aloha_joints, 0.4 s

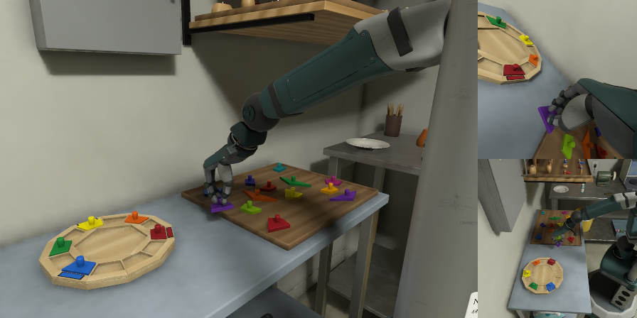R joints -32 -2 119 27 -5, 447 260 78, 1 -5 -100, 81 59 -2, 6, tips 15 36 124, 24 56 126, 6 58 125. Torso joints 395. Base. Camera -216 356 367, 94 -20 -28, -20 -98 1
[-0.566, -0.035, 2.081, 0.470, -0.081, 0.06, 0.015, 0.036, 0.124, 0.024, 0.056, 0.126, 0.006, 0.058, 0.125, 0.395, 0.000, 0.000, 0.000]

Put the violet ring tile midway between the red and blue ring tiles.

[-0.862, 0.003, 2.048, 0.453, -0.094, 0.00, 0.015, 0.040, 0.123, 0.023, 0.055, 0.125, 0.006, 0.056, 0.124, 0.395, 0.000, 0.000, 0.000]
